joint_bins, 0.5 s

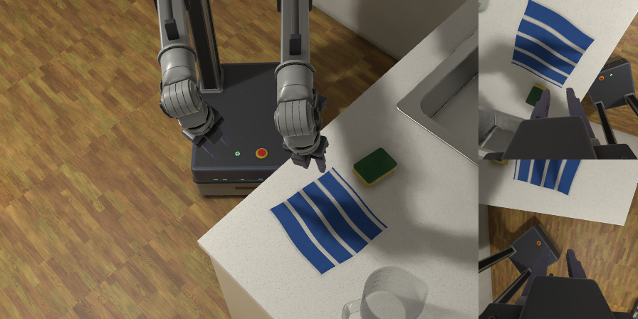R joints -10 143 143 12 -96 -37, 693 -8 1108, -14 19 -97, 72 -65 -23, 27. L joints -1 147 178 -11 -98 -20, 743 202 1108, -14 19 -97, -36 -92 -13, 27. Torso joints 851. Camera 1328 132 2144, -50 -8 -86, -3 100 -8

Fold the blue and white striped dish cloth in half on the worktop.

127 140 140 147 121 63 87 126 125 125 111 116 98 85 128
